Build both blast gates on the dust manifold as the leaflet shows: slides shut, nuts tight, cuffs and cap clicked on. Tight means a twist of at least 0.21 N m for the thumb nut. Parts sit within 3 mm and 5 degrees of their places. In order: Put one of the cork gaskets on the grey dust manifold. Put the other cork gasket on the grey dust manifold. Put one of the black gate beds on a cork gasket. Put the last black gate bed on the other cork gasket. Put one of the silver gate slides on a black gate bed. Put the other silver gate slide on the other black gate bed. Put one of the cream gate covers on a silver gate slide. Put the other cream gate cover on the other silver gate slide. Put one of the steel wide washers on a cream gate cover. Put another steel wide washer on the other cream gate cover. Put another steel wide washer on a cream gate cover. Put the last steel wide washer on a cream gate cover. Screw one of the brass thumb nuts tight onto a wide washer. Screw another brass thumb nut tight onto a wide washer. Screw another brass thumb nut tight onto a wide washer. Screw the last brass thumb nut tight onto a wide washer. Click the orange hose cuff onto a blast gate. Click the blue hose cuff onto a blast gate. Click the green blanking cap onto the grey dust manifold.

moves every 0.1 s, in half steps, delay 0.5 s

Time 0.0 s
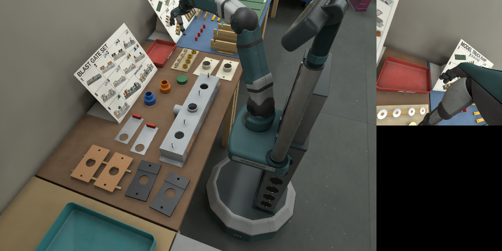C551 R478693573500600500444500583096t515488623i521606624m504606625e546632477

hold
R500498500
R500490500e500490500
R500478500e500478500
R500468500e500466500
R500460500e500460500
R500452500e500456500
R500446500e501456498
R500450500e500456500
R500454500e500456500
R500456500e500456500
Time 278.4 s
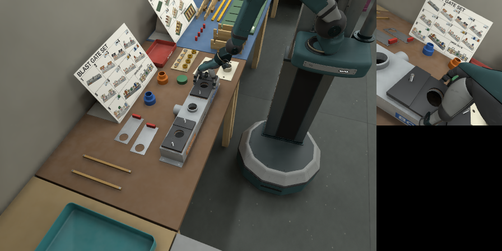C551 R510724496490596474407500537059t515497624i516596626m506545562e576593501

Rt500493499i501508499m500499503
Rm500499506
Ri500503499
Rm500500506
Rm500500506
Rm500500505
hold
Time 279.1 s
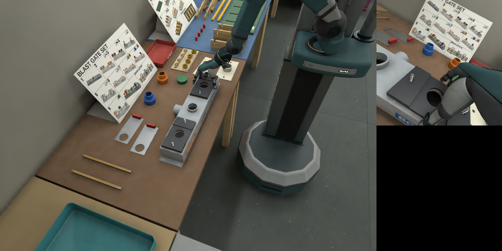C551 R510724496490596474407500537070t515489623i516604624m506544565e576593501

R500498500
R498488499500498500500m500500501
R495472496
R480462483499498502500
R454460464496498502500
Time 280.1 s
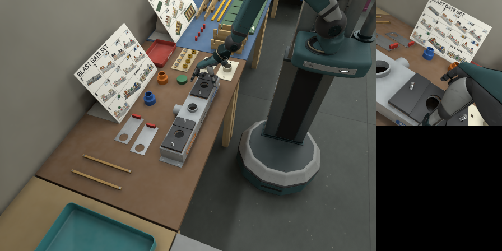C551 R505717492489596472407500536072t515488623i515605624m506544574e580590500

R402500421489500504500t500504501i500496501
R403502422489500504500t500507501i500493501m500500499
R403502422488500505500t500504500i500495500m501500500
R403508422488502505500t500509499i500490499
R407522425488502505500t500508499i500493499m500500501
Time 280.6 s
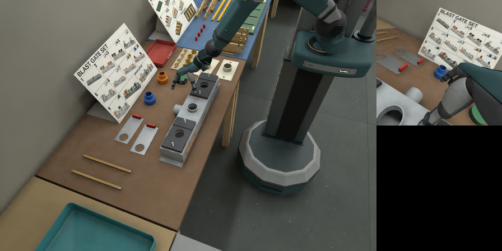C551 R480714474487593465406500533063t515494625i515599626m506544573e571599492

R423542436491502505500t500509499i500497499
R446564458t500504500i500496500
R471568476496500502500t500501500i500498500
R488556490497502503500t500505500i500492500m500500499
R496536499t500502500i500498500m500500501
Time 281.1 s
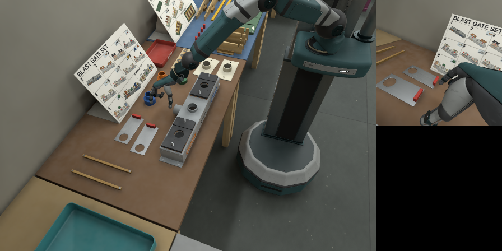C551 R457715455485589457406501534049t516502625i515589626m507544574e563614486

Rt500507500i500493500m500500499
R500504503t499500500i500502500m500500501
hold
R502502501500500500500
Rt500499500
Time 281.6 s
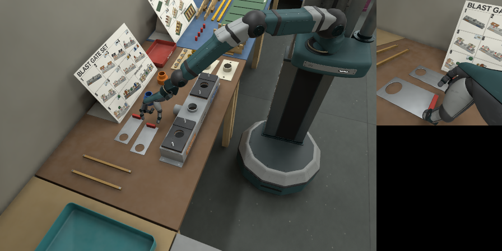C551 R446730446483587454406500534037t516510624i516581625m506544574e556639481

hold
hold
hold
R500516500
R497532500
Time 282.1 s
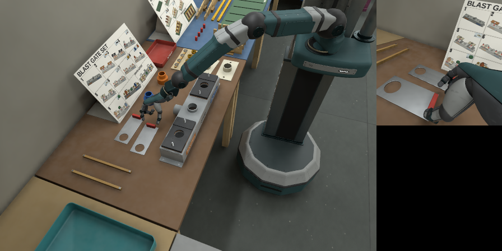C551 R447731447483587454406500534038t515511624i516583625m506544575e556639481

R497540500501498498500
R500534500
R500520500
R500506500499500502500
hold
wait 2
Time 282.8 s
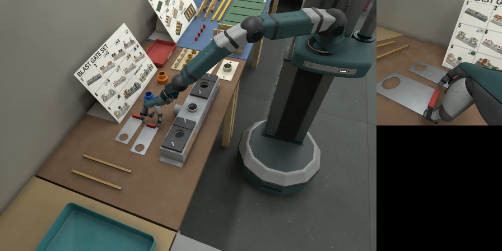C551 R446737447484587454406501534038t515511624i516583625m506544575e555645481

Rt500505500i499495500
R500500500
Ri500495500
Rt500504500i500495500
Ri500495500
Rt500504500i500495500
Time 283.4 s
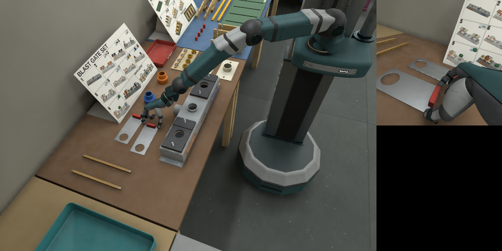C551 R446739447483587454406500534037t515511624i515582625m506544575e555646481

Rt500504500i500495500
Rt501500500i500499500
Rt501508499i501491499m500500498
Rt501518496i502482496m500500497
Rt502525494i503476493m500500497
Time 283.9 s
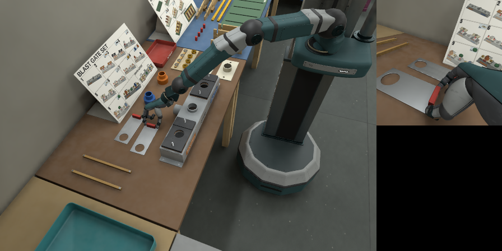C551 R446739447483587454406500534026t515518624i515575625m506544575e555646481

Rm500500497
Rt502526494i503475493m500500497
Rm500500497
Rt502526493m500500497
hold
Ri504475493m500500497
hold
Rm500500497
R499498502
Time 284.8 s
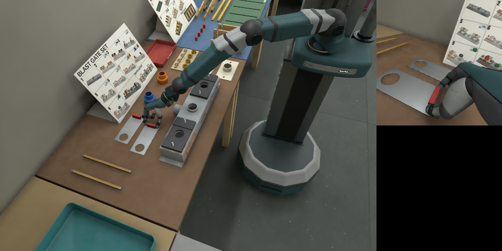C551 R446739447483587454406500534023t515520624i514572625m506544568e555646481

hold
Rm500501499
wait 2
R500480500
R500458500
R502440501500500500500
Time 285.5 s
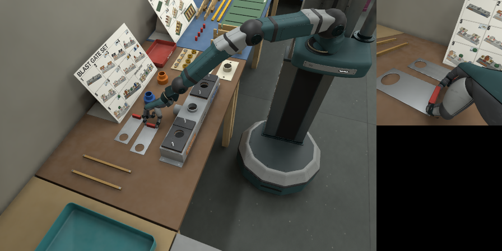C551 R446739447483587454406500534024t515520624i514573625m506545563e555646481

R505436509
R517446533500504500500
R531458557500506500500
R544466581501510498500
R555466600501512498500
R561468611501514498500
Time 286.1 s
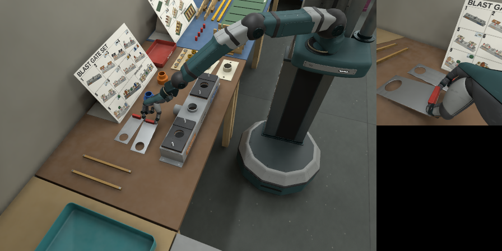C551 R446728448483587454406500534024t515520624i514573625m506545563e556637482

R566468615501516498500
R568470612501516498500
R572470610501518498500
R578470607501518498500
R583470606501518498500t501525494
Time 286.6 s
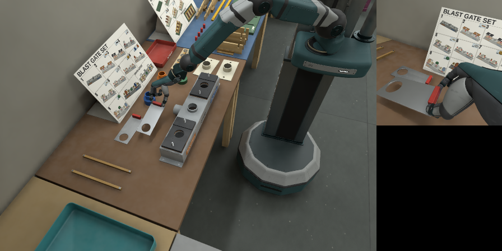C551 R458719470479588457410499543024t515520624i514573625m506545563e562615491

R586472603501518498500
R587474601501520498500
R590474601500520497500
R591474600501520498500
R593474598501522498500
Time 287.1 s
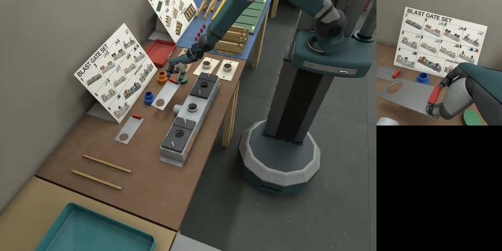C551 R478711498473588461418500557024t515520624i514573625m506545563e573597503

R594476597501524498500
R595476595501524498500
R594476594501524498500
R590476588500524497500
R581478581500524497500
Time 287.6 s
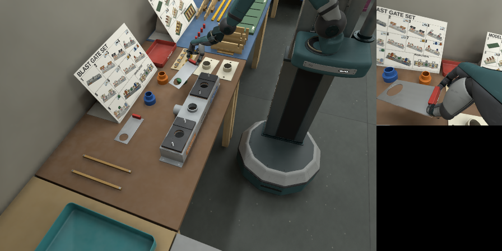C551 R502704523466588467429500571024t513520624i514572625m506545563e587584512

R566484565501520498500
R548490548501514498500
R527494527501508498500
Rt504525493
hold
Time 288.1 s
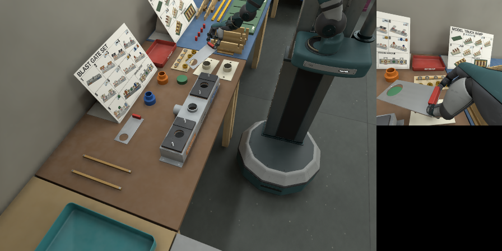C551 R525698546461589475447500585024t513520624i514572625m506545563e603576517

hold
hold
B504500499
B510500497
B518500496
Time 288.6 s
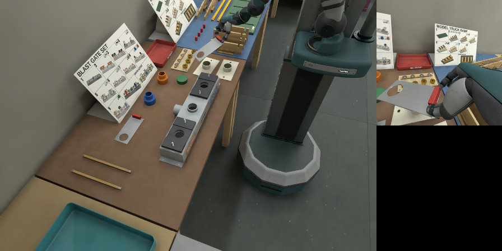C551 R532696552460589478452500588024t514520624i514573625m506545563e607574518

B525500494
B532500492
B538500490
B545499488
B551499487
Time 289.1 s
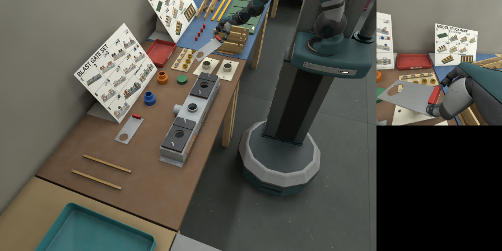C551 R531696549460589478453500588024t514520624i514573625m506545563e606574515

B556499487
B561499487
B565499485
B569499484
B571499483
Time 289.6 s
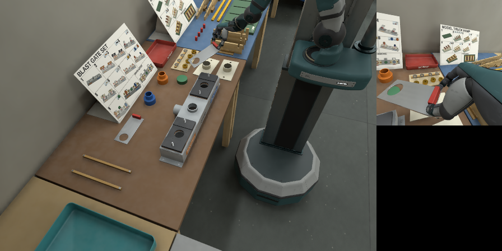C551 R525696534459589480456500590024t514520624i514573625m506545563e598574496

B573499483
B574499482
B574499482
R500500500 B574499482
B574499482
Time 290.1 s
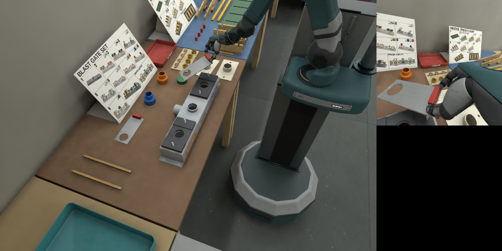C551 R513696508458589482461500592024t514520624i514573625m506545563e585574467

B571499482
B569499483
B565499484
B561499485
R500498500 B557499487
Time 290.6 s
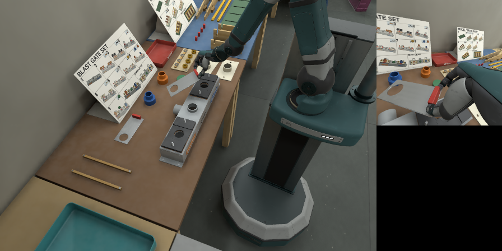C551 R499696480457589485467500595024t514520624i514573625m506545563e567574434

B552499488
B546499489
B540499491
B533499493
B526500495
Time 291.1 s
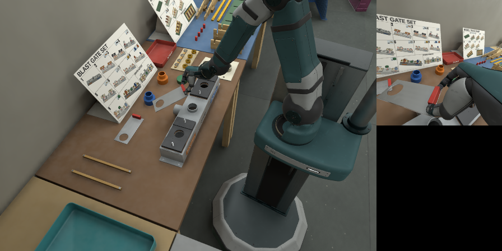C551 R485696457456589488473500596024t514520624i514573625m506545563e551574407

B519500497
B512500498
B505500497
R500500500499500502500 B500500490
B499500477
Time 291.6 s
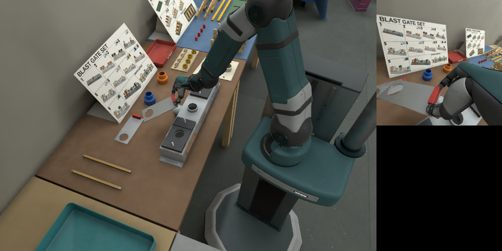C551 R476696444456589489476500597024t514520624i514573625m506545563e540574392

R500500500 B500500462
R500498500 B500500449
B500500439
B500500431
R500500500 B500500426
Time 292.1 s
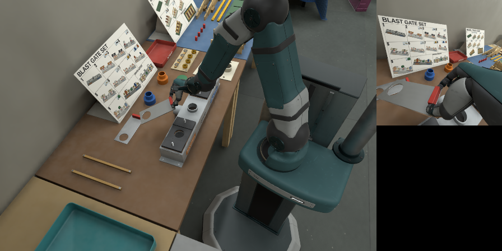C551 R476696445455589490479500598024t514520624i514573625m506545563e539574390

R500500500 B500500424
B500500427
B500500431
B500500439
B500500450
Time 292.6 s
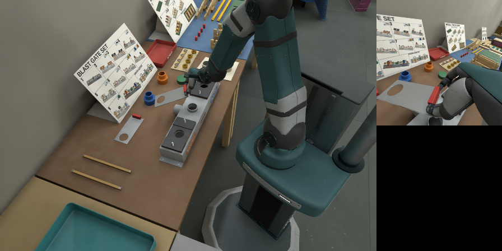C551 R492696462454589499499500600024t514520624i514573625m506545563e541574396

R498498499 B500500464
B500500478
R498500499
R498500499
hold
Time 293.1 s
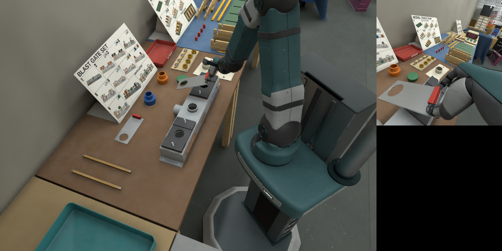C551 R517696480456589512526500597024t514520624i514573625m506545563e548574404

hold
R505510509500504503500
R509522520502506504500
R511536530501508506500
R512542533501510506500
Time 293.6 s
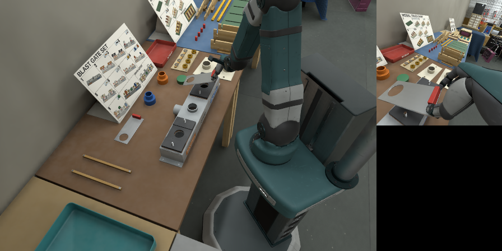C551 R521696482456589513529500596024t514520624i514573625m506545563e549574404

R509538526501508506500
R507530514502506504500
R505516507
hold
hold
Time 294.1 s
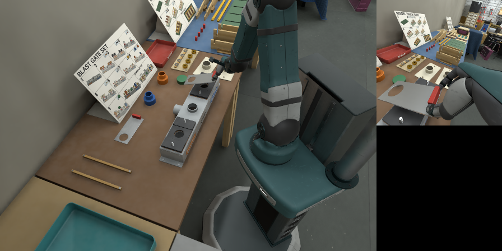C551 R523703488454587516535501594024t514520624i514573625m506545563e548579413

hold
hold
hold
hold
hold
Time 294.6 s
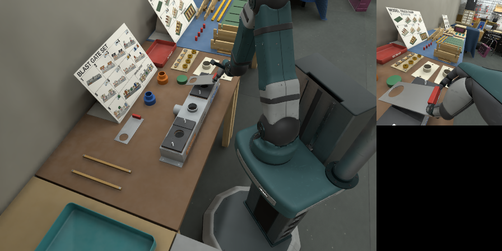C551 R524707490453586518537501593024t514520624i514573625m506545563e548582418

R500508497
R500518497
R501524498
R500526500
R500532500
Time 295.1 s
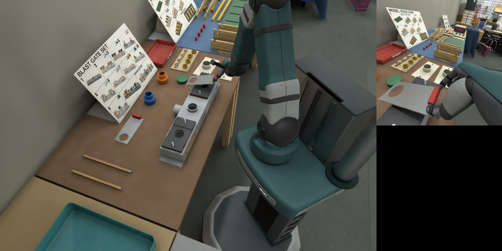C551 R524707490453586518537501593024t514520624i514573625m506545563e548582418

R498538499
R500538500
R500532500
R500520500
hold
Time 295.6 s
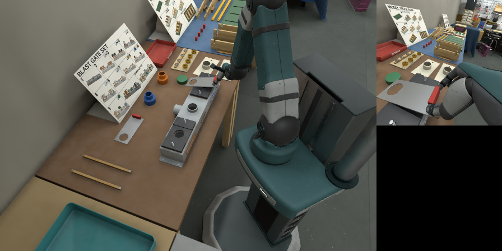C551 R524713490453586518537501593024t514520624i514573625m506545563e547586423

hold
Rt499524494
R503502500
R503490500
R503476500
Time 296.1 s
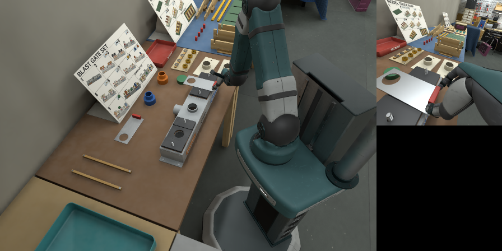C551 R523719490453586518537501593024t516520624i514573625m506545563e546591428

R504456501
R503446500
R500450500
R500464500
R500480500
hold
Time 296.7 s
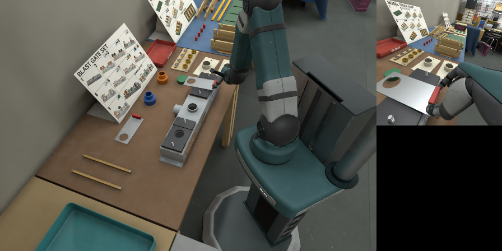C551 R523716490453586518537501593024t514520624i514573625m506545563e546589426

hold
Rt504525494
R500500500500502503500
R500508500501504506500
R499516502501506506500
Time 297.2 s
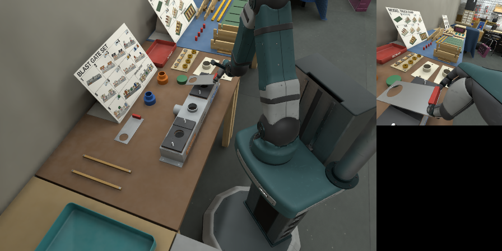C551 R524707490453586518537501593024t513520624i514573625m506545563e548582418

R499514502501504506500
R499506502500502503500
hold
hold
R501504498501498498500
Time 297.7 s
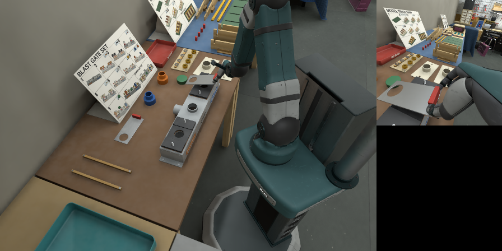C551 R524709490451585519540502592024t514520624i514573625m506545563e548583420

R503510497
R500516497500498497500
R498520499
R500526500500500500500
R500532500
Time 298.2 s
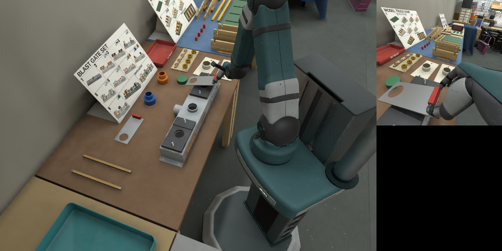C551 R524709490451585520540502591024t514520624i514573625m506545563e547584421

R500532500
R498528499
R498516499
R500506500
hold
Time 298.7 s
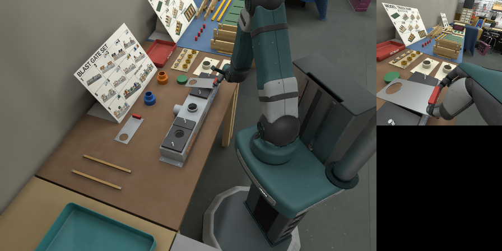C551 R524716490452585519539501592024t514520624i514573625m506545563e546589426

hold
Rt502519496i503480495
Rt501507499i501493499
Rt500499500i500501500
Rt500497500i500503500
Rt500496500i500505500
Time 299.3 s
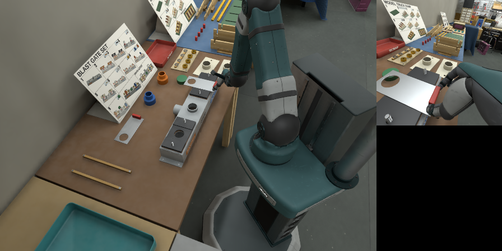C551 R524720490452585520539501592025t514519624i514573625m506545563e546592429

Rt501490500i500510500m500499505
Rt501493500m500498507
Rt501496500i501504500m500499507
Rm500500506
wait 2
Rm500500501
hold
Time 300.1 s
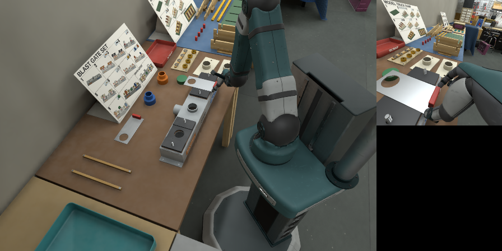C551 R524720490452585520539501592038t514510624i514584625m506543569e546592429

Rm500500501
R500496500
R498480499
R493460496500496497500
R466444490501484493500
R439442483502472486500
R416458476503462481500
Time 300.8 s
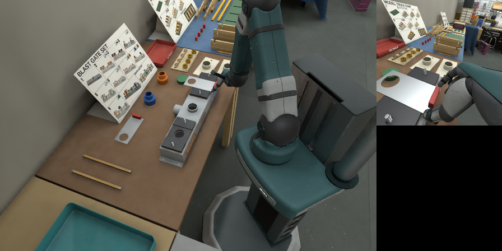C551 R524720490452585520539501592039t515510624i515583625m506543574e546591429

R401478472502456478500
R394490471504452477500
R389496470504450477500
R389498467505450478500
R388498466507452480500
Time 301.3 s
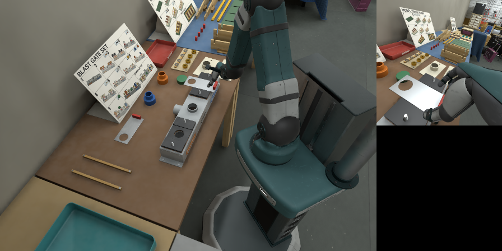C551 R513708486457589512522497598039t515510624i515583625m506543574e543583417

R386498465508450481500
R387500463508450481500
R387500463509452479500
R385500464511450481500
R384500461511450481500
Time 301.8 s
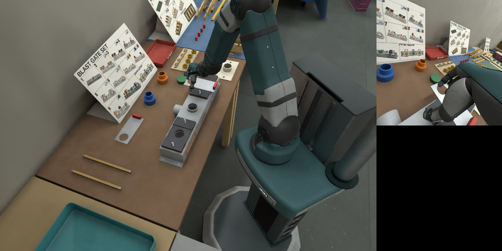C551 R487707479474597500477493597039t515510624i515583625m506543574e533583413

R383502459511452481500
R383504459513452482500
R383510459514452483500
R391536462513456485500
R406566466510462488500
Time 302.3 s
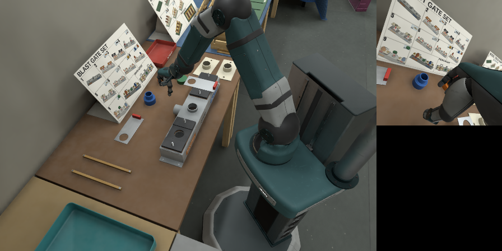C551 R462707471491600501440494579039t515510624i515583625m506543574e523586411

R437588476508474494500
R467592486504488498500
R490576494
R497552497
R500526497
